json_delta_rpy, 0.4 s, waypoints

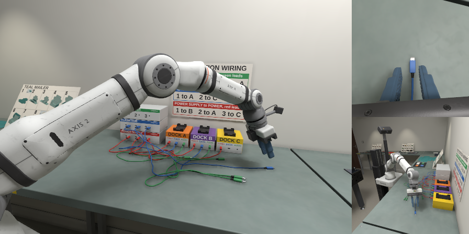R 695 -486 67, 23 -38 -89, -85 -53 0, 26. Base. Camera -42 -416 324, 90 39 -20, 40 -92 4

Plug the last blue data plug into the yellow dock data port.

{"arm": {"position": {"x": 1.0, "y": -6.6, "z": -45.8}, "rotation": {"roll": -0.6, "pitch": -0.2, "yaw": -4.5}}, "base": {"forward": -0.1, "left": 0.0, "turn_left": 0.0}}
